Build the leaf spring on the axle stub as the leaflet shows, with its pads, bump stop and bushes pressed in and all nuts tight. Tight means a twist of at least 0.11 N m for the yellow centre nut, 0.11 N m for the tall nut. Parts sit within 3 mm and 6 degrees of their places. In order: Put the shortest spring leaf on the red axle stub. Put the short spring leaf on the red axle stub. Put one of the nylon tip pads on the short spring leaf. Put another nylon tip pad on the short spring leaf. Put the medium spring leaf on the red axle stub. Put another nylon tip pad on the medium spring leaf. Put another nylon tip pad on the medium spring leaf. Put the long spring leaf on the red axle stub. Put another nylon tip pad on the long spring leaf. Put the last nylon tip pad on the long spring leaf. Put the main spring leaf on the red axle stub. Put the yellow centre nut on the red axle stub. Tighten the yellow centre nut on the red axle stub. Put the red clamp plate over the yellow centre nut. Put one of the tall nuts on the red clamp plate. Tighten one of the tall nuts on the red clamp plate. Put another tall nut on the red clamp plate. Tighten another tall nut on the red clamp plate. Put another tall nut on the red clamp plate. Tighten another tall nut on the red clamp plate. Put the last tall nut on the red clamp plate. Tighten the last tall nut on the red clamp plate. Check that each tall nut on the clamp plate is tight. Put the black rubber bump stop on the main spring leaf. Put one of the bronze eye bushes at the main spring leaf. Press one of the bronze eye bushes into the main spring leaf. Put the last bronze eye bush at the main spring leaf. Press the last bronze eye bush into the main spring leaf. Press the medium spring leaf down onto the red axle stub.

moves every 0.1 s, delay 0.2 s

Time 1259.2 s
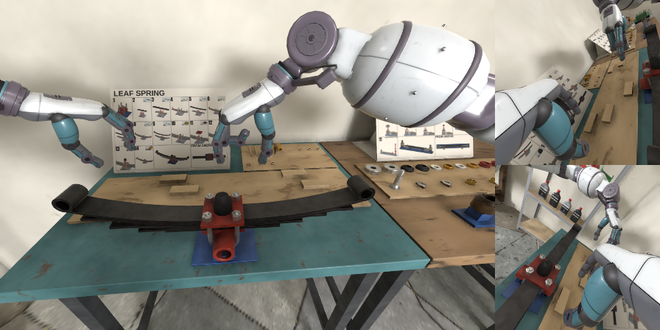C531 R493551348494600505400494493046t522512653i522605655m508554593e620530306 L412552356519596518431526432057t521481653i530403655m506404655e329521232 E496531

R521503544504501503500t499509500i500489500
R520503542504500503500t500499500i500499500
R519504542503500503500t500502499i500496499m500500499e497506503
R517508543503501503500t500499500i500498500m500501500
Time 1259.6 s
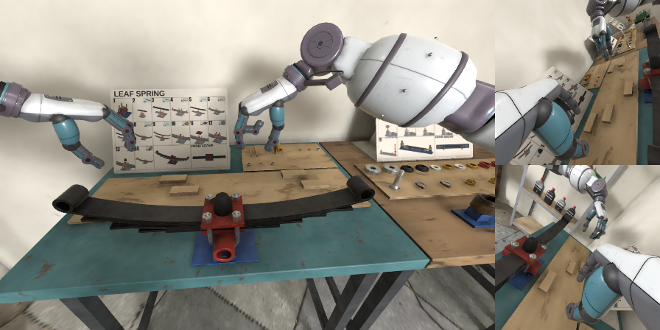C531 R502552367489599509401489493028t522524653i522592655m508554593e621534306 L412553356519597518431526432057t521481653i530403655m506404655e329521232 E496531

R517512543503501503500t500504500i500495500
R517515542503501503500t500504500e492510505
R517518542504501502500t500504500
R517518542504501502500t500502500i500497500
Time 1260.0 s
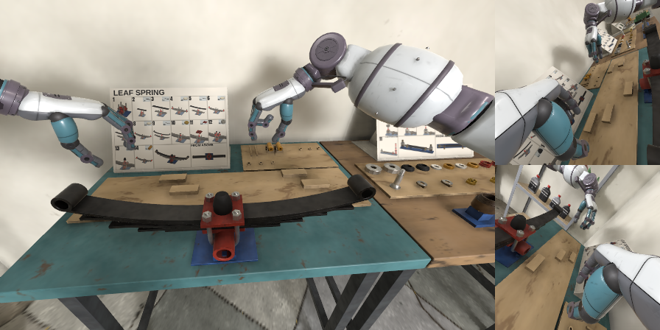C531 R510554385484598513401485493026t521525653i522589655m508554592e619537308 L412552355519597518431526432057t521481653i530403655m506404655e329521231 E496531

R517519542503501503500t500499500i500499500e488511508
R517517543503501503500t500499500
R518516541503501502500t500501500
R517515537503501502500
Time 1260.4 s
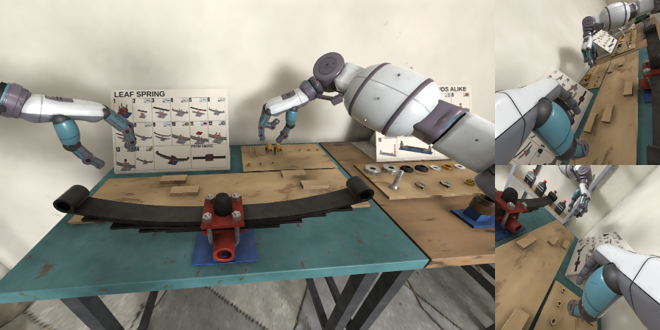C531 R517562403480597516402480493021t522528653i522586655m508555592e614543312 L412553356519597518431526432057t521481653i530403655m506404655e329521232 E496531

R516515534503501502500t500502500e484505509
R514513530503501502500
R512511526503501501500
R510510523503500501500
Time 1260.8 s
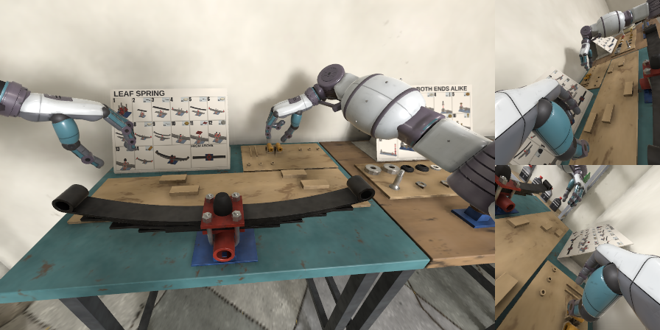C531 R524568419476595520403477493021t522529653i522586655m508555593e606545316 L412552356519597518431526432057t521481653i530403655m506404655e329521232 E496531

R509508519
R506506514501501500500
R504504509501501500500
R504504507
